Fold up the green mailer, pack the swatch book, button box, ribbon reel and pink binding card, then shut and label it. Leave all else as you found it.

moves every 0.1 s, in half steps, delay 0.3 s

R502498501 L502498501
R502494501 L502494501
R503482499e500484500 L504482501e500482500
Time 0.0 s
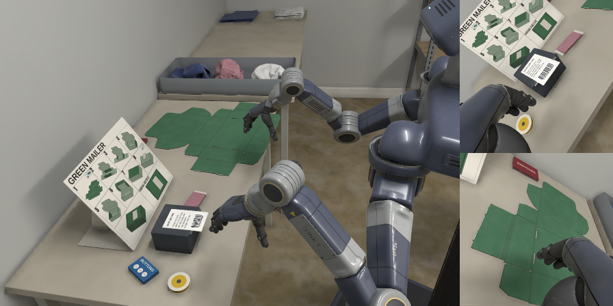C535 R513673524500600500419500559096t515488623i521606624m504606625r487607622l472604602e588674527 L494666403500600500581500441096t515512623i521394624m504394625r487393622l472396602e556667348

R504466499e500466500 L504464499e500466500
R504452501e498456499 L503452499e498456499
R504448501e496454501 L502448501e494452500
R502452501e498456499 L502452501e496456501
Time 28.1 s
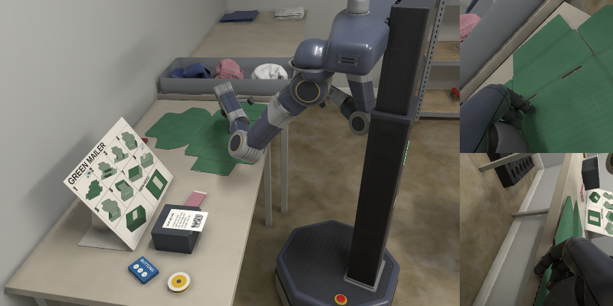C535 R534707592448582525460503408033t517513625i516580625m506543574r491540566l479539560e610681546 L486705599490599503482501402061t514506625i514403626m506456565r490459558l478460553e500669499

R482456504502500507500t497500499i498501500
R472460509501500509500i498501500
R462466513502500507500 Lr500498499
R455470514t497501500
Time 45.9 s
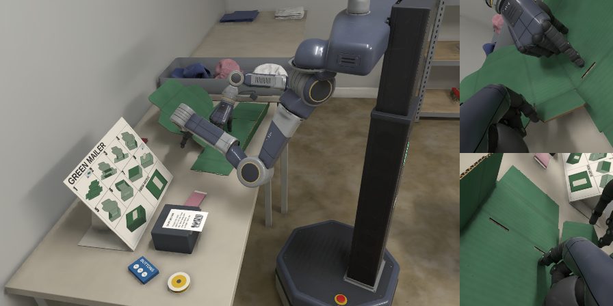C535 R477705577490599505450499414066t514491624i514599626m506545563r490543556l478542551e566671606 L441692552466592521469510406033t515487624i516421626m506456574r490460566l479461560e502670471

Rt501510502i501493502 Li499500500
Rt501508502i501495502m500500501r500499500l501499500
Rt501506502i501497501m500499502r500499501l501499501
Rt502510502i502494501r500499502l501499502
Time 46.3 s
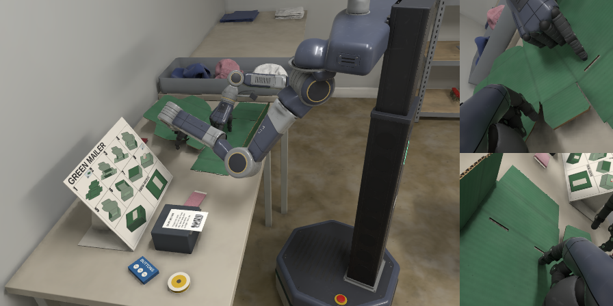C535 R477705577490599505450499414066t514492624i514599626m506545563r490543556l478542551e566671606 L438693552472594518468508406034t515487624i516419626m506456574r490460566l479461560e497666473

R507530504t502520503i502484503m500499502 L496502501502494494500t501492500i500507500
R508502503t502533502i502469502 L492500497507484485500t501488500i500512500
R523482508503500499500t503541500i503459500m500500499r500500499l500500499 L489498494510478478500t500488500i500513500
R554476520504500506500t503534497i503467498m500501498l500501499 L490496492510474476500t499490500i500513500
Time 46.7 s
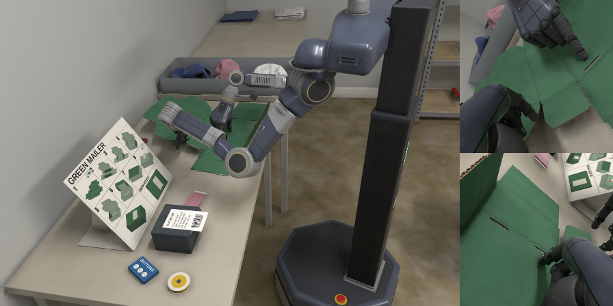C535 R477705577490599504450499414064t513493624i514600625m506544565r490542558l479541553e566671606 L438693552473595518470509405031t515485624i515421626m506456574r490460566l479461560e497666473

R580476533508500513500t500485498i500516498m500500507r500498506l501499505 L494494494512474477500t500490500i500507500
R590486539511498518500t499474499i499527499m500499506r500499505l500498505 L498494493511474479500t500497500i500506500
R577504534509500516500t499475500i499524499r500499504l500499503 L494498492510474478500t500497500
R548528520t500489499m500500504r500500502l500500502 L490502492510474476500t500498499i500505499
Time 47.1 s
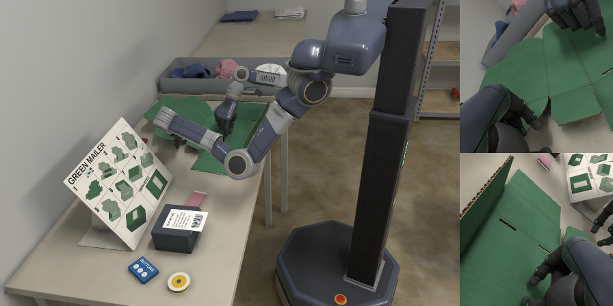C535 R487700582486599508450500414012t516528625i516566627m506544566r490541559l479541553e576676606 L435693551487597522491521403009t515470625i515437626m506456574r490460566l479461560e498668473

R520542509502500501500m500500504 L487502494510474476500t501490497i502510496m500500498r500500498l500499498
R507544504r500500502l500500502 L489502494510474478500t500498500i500500499m500500501r500501500l500499500
R505540504r500500502 L491502495511474479500i499496501m500500501l500500501e506504496
R503540505i501501500 L491502497511476479500i499495502m500500501r500500501
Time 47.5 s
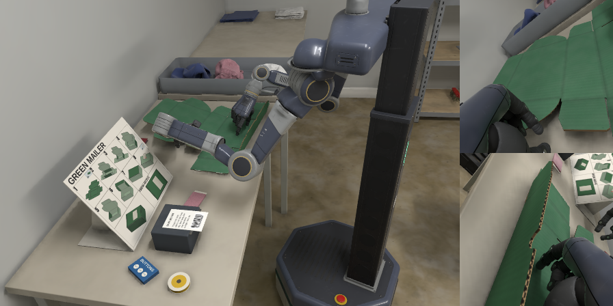C535 R497704587478597512450499414049t515503624i515590626m506543573r490541564l479540558e589682599 L433692550499596528515528405000t515465623i516444624m506456574r490459566l479461559e499669474

Rl500499501 L488502498510476478500
R500540506499498496500t504500501i503501500 L487502500507476479500
L487502500506476481500
Rt504500501i504500501 L487502500508474482500
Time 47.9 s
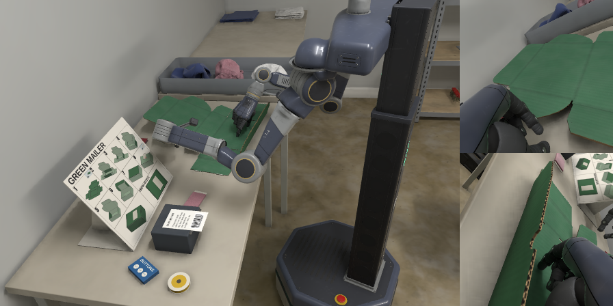C535 R498704586477596513449500414049t512503624i513591625m506543574r490541566l478539559e590682598 L432692549509592537538531413002t515466624i516441625m506456575r490460566l479461560e501670473

Rt505500501 L487504502509472480500
Ri505500501 L484504503510470478500
Rt505500501 L484504505510466478500
Rt506500501i505500501 L485504506507466479500
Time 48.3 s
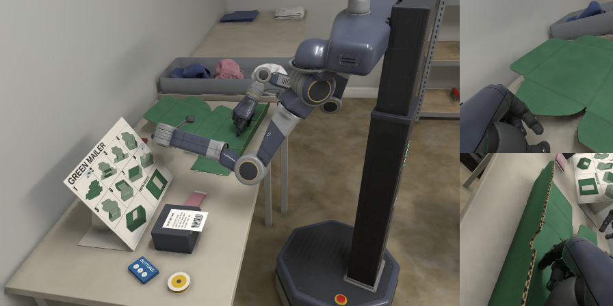C535 R498704586477596514450500414049t513503624i513591625m506543574r490541566l478539560e590683598 L430692548515588545559529425002t515466624i516441625m506456575r490460566l479461560e504672474

Ri505500501 L485506506507466479500
L485506508506468481500
Rt506500501i505500501 L484506509506468483500
L484504509506468483500
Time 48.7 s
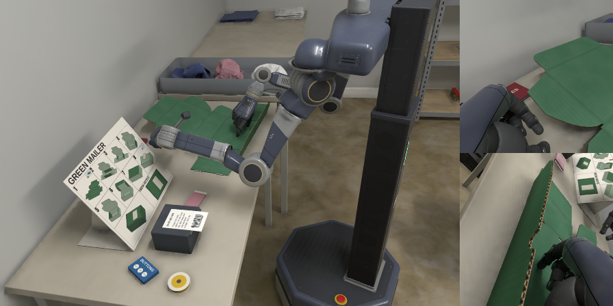C535 R498704587477596514449500414049t514503625i514591625m506543574r490541566l478539560e590683599 L426692549516581556583520448002t515466624i516441625m506456575r490460566l479461560e507675475

Rt506499500 L486504510505470485500
L486506510503472486500
L487516513502478488500
Ri505500501 L486534516503486492500
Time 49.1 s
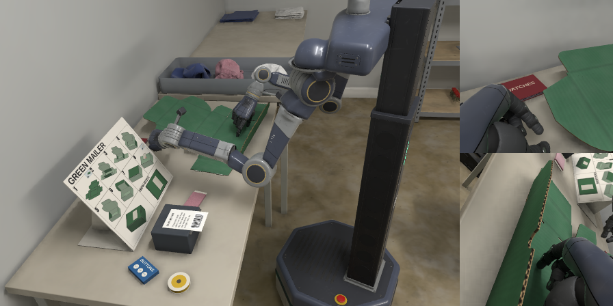C535 R498704587477596514449500414049t515503625i515591625m506543574r490541566l478539560e590682599 L423693551511577563595511470002t515466624i516441625m506456575r490460566l479461560e509676477

L488540517501492496500
L492522510
L497506503
hold
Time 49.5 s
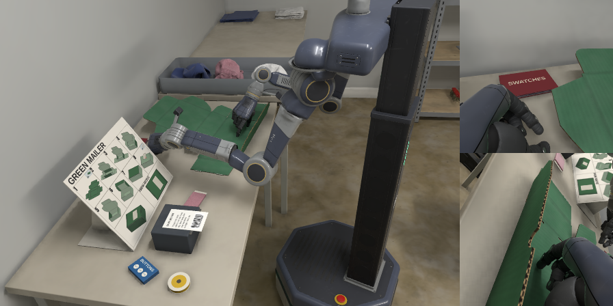C535 R498704587476596514449500414049t515503624i515591626m506543574r490541566l478539560e590683599 L421698554509575565598506479002t515466624i516441625m506456575r490460566l479461560e509677479

hold
Rt506499500
L499502504501500498500
L502502518504504493500e488494498
L508504532509508486500e480490502
Rt506498501 L510504539511510485500
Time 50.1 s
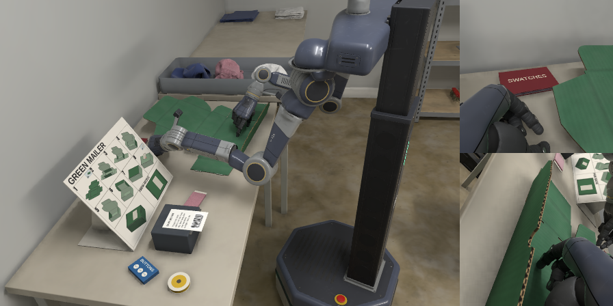C535 R498704587476596513449499414049t515503624i515591626m506543574r490541566l478539560e590683599 L421699554510575566598506479002t515466624i516441625m506456575r490460566l479461560e509677479

L511500544513510485500
Ri504499500 L511498542511510487500
L512492540509508492500
L514486539509506499500
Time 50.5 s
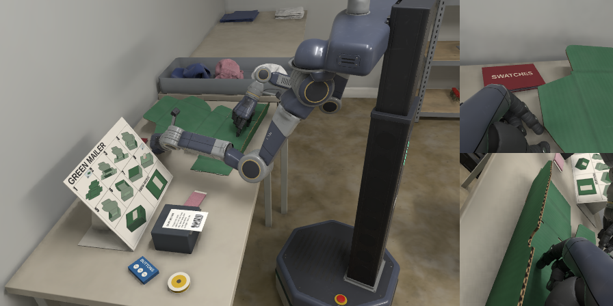C535 R498704587476596513449500414049t515503624i515591626m506543574r490541566l478539560e590683599 L423699562521568571596498473002t515466624i516441625m506456575r490460566l479461560e505674481

L518480535508506503500
L522480535507508504500t504500500
Rt506500501i505501501 L526480536506508506500
Ri506502501 L526476534506508508500t506500501
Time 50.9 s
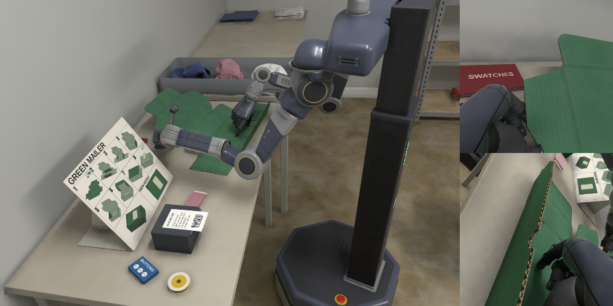C535 R497704587477596515449501414050t515501624i514589625m506543574r490541566l478539560e590683599 L426695569527562574594499467002t511466624i516441625m506456575r490460566l479461560e504674483

Rt505502500 L526472534506508508500t507499501
L530474531505510510500t508499501
Rt505503500i507503501 L531478527504514514500
Rt505504501 L529482514502518518500t506499500
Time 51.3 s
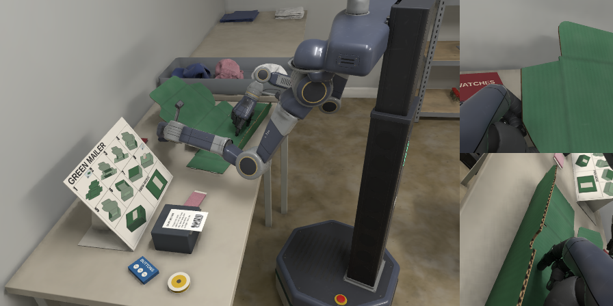C535 R497704587477596515448501414051t516500625i514589625m506543574r490541566l478539560e590683599 L431690574528560575592505461003t511467624i516441625m506456575r490460566l479461560e505675485

Ri508502501 L530488499501522522500
Rt505504501 L530492493501526522500
L527494494499526521500
Rt504505501i508502501 L516496497499516515500t501502500
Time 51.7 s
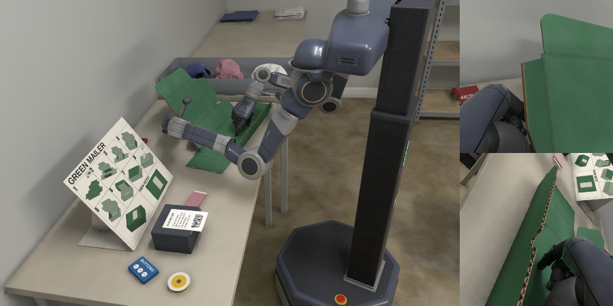C535 R497704588477596515448500414051t516501624i514590625m506543574r490541566l478539560e590683599 L437686576530562573585518450000t517464624i516441625m506456575r490460566l479461560e507676484

Ri508502501 Lt500503500
Ri509502501 L504502501t499504500
Lt499504501
Lt499504501
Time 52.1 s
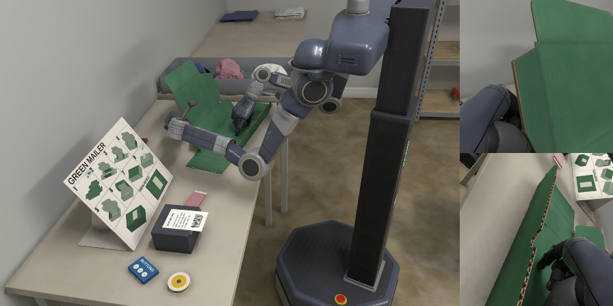C535 R497704588477596515448500415050t516502624i514591626m506543574r490541566l478539560e590683599 L441685575532565569575526440000t518464624i516441625m506456575r490460566l479461560e507676484

Rt504505501 Lt499503501
L508500496500508506500t499503500
Rt503506500 L520500492499518515500t499502500e497496491
Re509502499 L524500491500524519500e495496490
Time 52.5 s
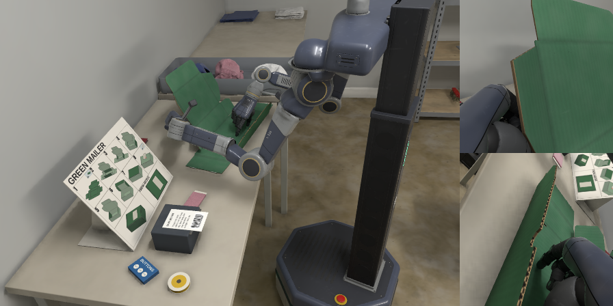C535 R497704588476596515448500415050t516502624i515591626m506543574r490541566l478539560e590683599 L441685575533565568574527439003t516466624i516441625m506456575r490460566l479461560e507676484

L524500491499528521500t500502501
L524500491496528518500
Rt503506501 L526500492494528517500
Ri508500500 L525500494494528517500
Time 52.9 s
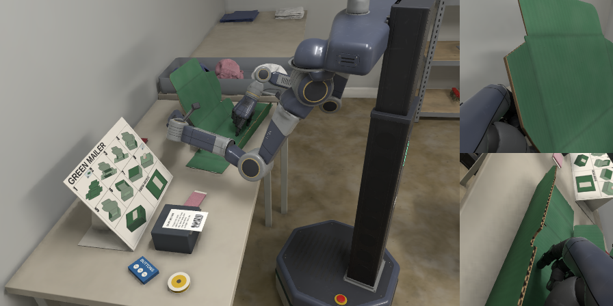C535 R497704588476596514448500415050t516502624i515592626m506543574r490541566l478539560e590682599 L446685572535571561557536426002t514465624i516441625m506456575r490460566l479461560e506675482

L525500496493530515500t502504501
L525502496493530515500t503505501
Ri508499501 L525504494493530515500
L525504494494530513500
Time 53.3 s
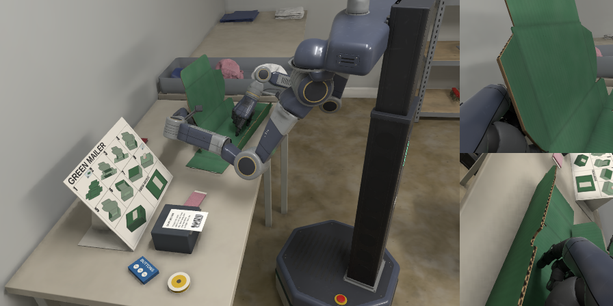C535 R497704588477596514448500415051t515502624i515592625m506543574r490541566l478539560e590682600 L452685570538578550534538414001t513464624i516441625m506456575r490460566l479461560e502672482

Rt503507502 L525504494492530512500t503506502
L525504496489528513500t502507502
Rt504508502i508498502 L527504496489526513500t502508502
L533504496486522516500
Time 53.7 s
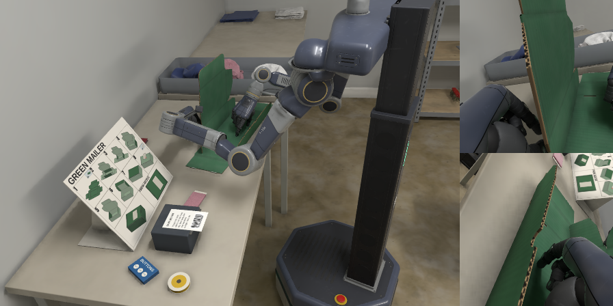C535 R497704588477596514448500415051t515502624i515592625m506543574r490541566l478539560e590682600 L457685568540584538512536408000t515463624i516441625m506456575r490460566l479461560e498669483

L542504495484516522500t505510503
Rt503509500i506498501 L547508491481514525500t506511503e508508482
L547514491480514523500e508506482
L538518494485510514500t505507501
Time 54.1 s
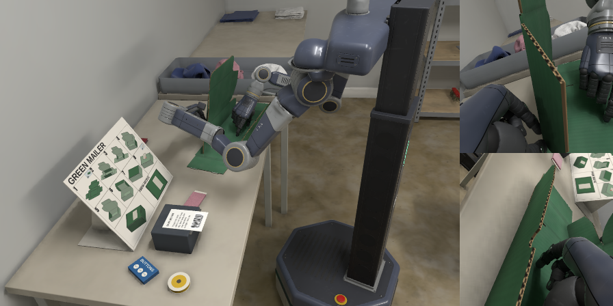C535 R497703588476596513449498414050t516502625i516591626m506543574r490541566l478539560e590682599 L462684567531592524493528404001t513464624i516440626m506456575r490460566l479461560e496667482

Ri505497501 Lt504502500
L516520501494504498500t503499499i501504499
Lt503497499
Ri506496501 Lt502497499i501505499
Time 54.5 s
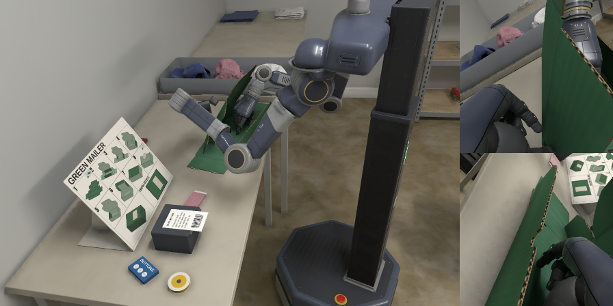C535 R498703588474596511449496414051t516502624i516592625m506543574r490541566l478539560e591682599 L466684565519597515485518403011t516473626i515438626m506456575r490460566l479461560e496667480

Lt500490498i501508498m500500499r500500499l500500499
Lt500482495i503515495m500500497r500500497l500500497
Rt504509500 Lt501475492i504523491l501500497
Ri504497501 Lm500500497r500500497
Ri503497501 Lt502489496i502510496m500500497r500500497l501499497
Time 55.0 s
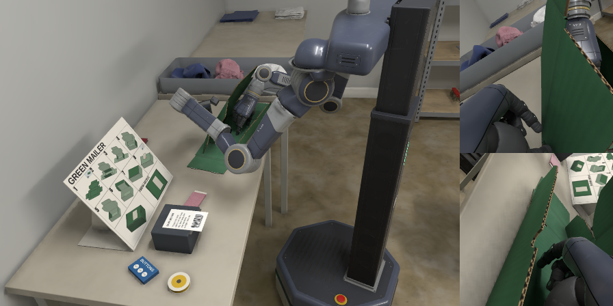C535 R498704587476596512449498414050t514502624i518590625m506543574r490541566l478539560e590683599 L468686564520597513484517403000t515461623i517447623m506456573r490460564l479461558e497668480

Rt506509501 Lt502491497i501507497m500500497r500500497
Rt505509501 Lt502494498i501505499m500500497r500500497l500500498
Ri502496501 Lt502497499i500501500m500500497r500500497l500500498
Lt502499500i500499500m500500497l500500498
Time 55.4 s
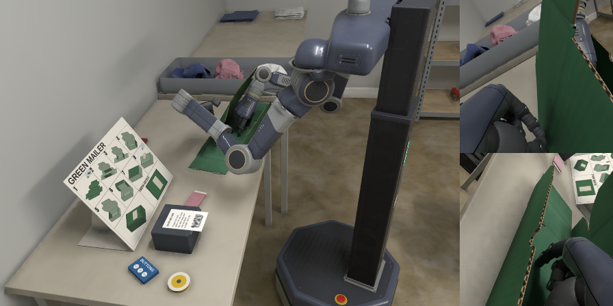C535 R498704587476596512450498414050t514503624i518591625m506543574r490541566l478539560e590682599 L468686564520597513483516403000t514459622i517449622m506456569r490460561l479460555e497668480

Ri501495501 Lt501501501i499498501m500500497r500499498l500499498
Lt501507502i499493502m500500501r499499502l500500502
Ri500495501 Lt501508502m500501508r499500508l500501507
Lt501508502
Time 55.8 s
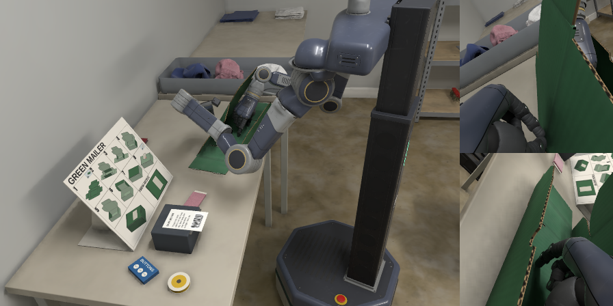C535 R498704587476596512450498413050t514503624i518591625m506543574r490541566l478539560e590682600 L468686565520597513483516403000t514459623i517447624m506456566r491460558l479460553e497668480

Rt506509502i500495502 Lt502506501
Lr500500501
Ri500496501 Lt503503501
Rt506510501i500496500 L497504501
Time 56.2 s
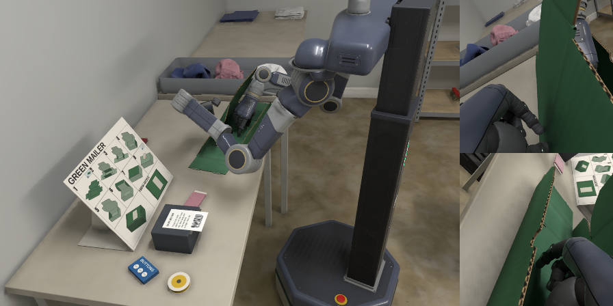C535 R498704587476596512451498413049t513503624i516591626m506543574r490541566l478539560e590682600 L468686565520597513483516403003t513467624i516441625m506457573r490460566l479461559e497668480

Lt503501501
hold
Ri500496500 Lt503500500
hold
